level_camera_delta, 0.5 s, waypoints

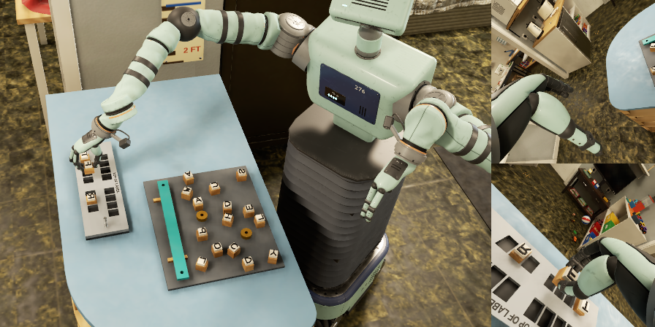R -328 1226 1139, 1 100 1, -96 1 -28, 21, tips 13 23 104, 17 56 105, 4 56 105. L 352 973 842, 0 100 0, 63 0 78, 81, tips 13 10 103, 18 -89 104, 3 -90 105. Base. Camera 1308, 5 72 69, 100 -8 0

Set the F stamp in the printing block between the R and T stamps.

R493529500500500501485t502520493i500489496m500493498 L500500500500500500500 B500500500
